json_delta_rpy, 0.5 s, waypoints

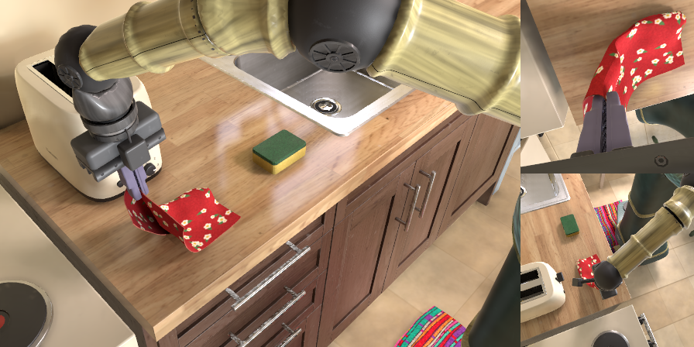R 383 -542 1061, -12 0 -99, -99 1 12, 2. Camera 649 -20 1585, -53 -53 -66, -71 70 1

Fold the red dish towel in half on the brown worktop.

{"arm": {"position": {"x": -19.2, "y": -4.4, "z": 76.0}, "rotation": {"roll": 0.1, "pitch": -1.2, "yaw": -3.9}, "grip": 0.00}}
